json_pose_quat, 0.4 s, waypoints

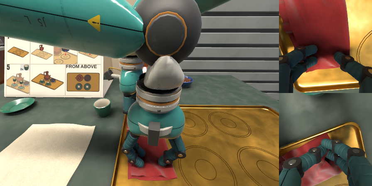R 479 19 27, 0 0 -100, 94 -33 0, 0, tips 0 -5 146, 12 1 146, -12 5 148. L 341 -25 21, 2 0 -100, -18 -98 0, 28, tips 0 23 145, 12 -22 147, -12 -22 146. Base. Head 0 30. Camera 198 0 261, 87 0 -50, 0 -100 0
{"right": {"position": [0.479, 0.019, 0.027], "rotation": [0.001, -0.817, -0.577, 0.001], "gripper": 0.000, "thumb": [0.000, -0.005, 0.146], "index": [0.012, 0.001, 0.146], "middle": [-0.012, 0.005, 0.148]}, "left": {"position": [0.341, -0.025, 0.021], "rotation": [0.001, -0.996, 0.091, -0.011], "gripper": 0.028, "thumb": [0.000, 0.023, 0.145], "index": [0.012, -0.022, 0.147], "middle": [-0.012, -0.022, 0.146]}, "base": [0.000, 0.000, 0.000], "head": [-0.001, 0.521]}

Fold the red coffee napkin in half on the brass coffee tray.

{"right": {"position": [0.480, 0.018, 0.026], "thumb": [0.000, 0.006, 0.140], "index": [0.012, -0.006, 0.143], "middle": [-0.012, -0.005, 0.143]}, "left": {"position": [0.340, -0.025, 0.017], "rotation": [0.001, -0.992, 0.126, -0.005], "gripper": 0.029, "thumb": [0.000, 0.024, 0.145], "middle": [-0.012, -0.023, 0.148]}, "head": [0.000, 0.520]}
